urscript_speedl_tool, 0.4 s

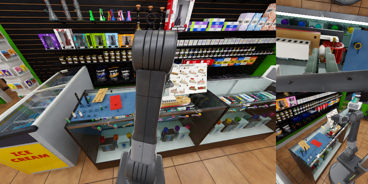R 177 437 557, -1 100 0, -94 -1 -35, 13. Head 4 36. Camera 579, 0 59 81, 100 0 0

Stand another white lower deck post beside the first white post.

speedl(in_tool([0.047, -0.239, 0.009, 0.00, 0.00, -0.06]), a=5)
rq_move(240)
set_head([0.00, 0.00])
